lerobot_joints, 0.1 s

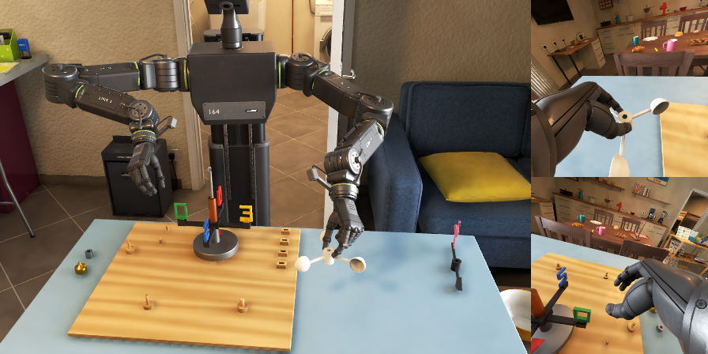R joints 104 66 -111 134 37 -62 115, 501 -187 197, 28 38 -88, 92 -38 13, 32, tips 13 17 104, 20 62 105, 5 62 105, -8 33 55, -18 33 50. L joints 75 41 -78 74 52 -46 79, 715 223 145, 26 -43 -86, -89 -46 -4, 10, tips 13 -24 105, 13 -55 105, 5 -38 54, -9 -36 47, -18 -35 44. Torso joints 723. Base. Camera 1603 70 797, -88 1 -47, 3 100 -2
{"right_j1.pos": 104.0, "right_j2.pos": 66.0, "right_j3.pos": -111.5, "right_j4.pos": 133.8, "right_j5.pos": 37.0, "right_j6.pos": -61.7, "right_j7.pos": 115.4, "right_grip.pos": 40, "right_thumb_x.pos": 12.8, "right_thumb_y.pos": 17.0, "right_thumb_z.pos": 104.4, "right_index_x.pos": 19.6, "right_index_y.pos": 61.6, "right_index_z.pos": 105.1, "right_middle_x.pos": 5.1, "right_middle_y.pos": 61.7, "right_middle_z.pos": 105.5, "right_ring_x.pos": -8.1, "right_ring_y.pos": 33.3, "right_ring_z.pos": 55.0, "right_little_x.pos": -17.9, "right_little_y.pos": 32.6, "right_little_z.pos": 49.9, "left_j1.pos": 74.9, "left_j2.pos": 41.4, "left_j3.pos": -78.4, "left_j4.pos": 73.6, "left_j5.pos": 52.1, "left_j6.pos": -46.2, "left_j7.pos": 79.4, "left_grip.pos": 12, "left_thumb_x.pos": 13.0, "left_thumb_y.pos": -23.7, "left_thumb_z.pos": 104.9, "left_index_x.pos": 12.5, "left_index_y.pos": -54.9, "left_index_z.pos": 105.2, "left_middle_x.pos": 5.5, "left_middle_y.pos": -37.7, "left_middle_z.pos": 53.6, "left_ring_x.pos": -8.7, "left_ring_y.pos": -35.8, "left_ring_z.pos": 47.2, "left_little_x.pos": -18.3, "left_little_y.pos": -35.2, "left_little_z.pos": 43.6, "t1.pos": 722.7, "forward.pos": 0.0, "left.pos": 0.0, "turn_left.pos": 0.0}

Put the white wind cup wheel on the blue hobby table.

{"right_j1.pos": 103.6, "right_j2.pos": 53.7, "right_j3.pos": -109.3, "right_j4.pos": 132.7, "right_j5.pos": 38.3, "right_j6.pos": -65.9, "right_j7.pos": 120.3, "right_grip.pos": 40, "right_thumb_x.pos": 12.7, "right_thumb_y.pos": 17.2, "right_thumb_z.pos": 104.4, "right_index_x.pos": 19.6, "right_index_y.pos": 61.5, "right_index_z.pos": 105.1, "right_middle_x.pos": 5.1, "right_middle_y.pos": 62.2, "right_middle_z.pos": 105.5, "right_ring_x.pos": -8.2, "right_ring_y.pos": 33.5, "right_ring_z.pos": 54.3, "right_little_x.pos": -17.8, "right_little_y.pos": 32.6, "right_little_z.pos": 50.0, "left_j1.pos": 69.4, "left_j2.pos": 37.2, "left_j3.pos": -78.7, "left_j4.pos": 65.3, "left_j5.pos": 43.0, "left_j6.pos": -42.2, "left_j7.pos": 87.6, "left_grip.pos": 0, "left_thumb_x.pos": 13.9, "left_thumb_y.pos": -31.6, "left_thumb_z.pos": 103.2, "left_index_x.pos": 13.6, "left_index_y.pos": -47.8, "left_index_z.pos": 103.4, "left_middle_x.pos": 5.5, "left_middle_y.pos": -37.8, "left_middle_z.pos": 53.7, "left_ring_x.pos": -8.9, "left_ring_y.pos": -35.2, "left_ring_z.pos": 47.7, "left_little_x.pos": -17.9, "left_little_y.pos": -34.4, "left_little_z.pos": 44.2, "t1.pos": 722.2, "forward.pos": 0.0, "left.pos": 0.0, "turn_left.pos": 0.0}
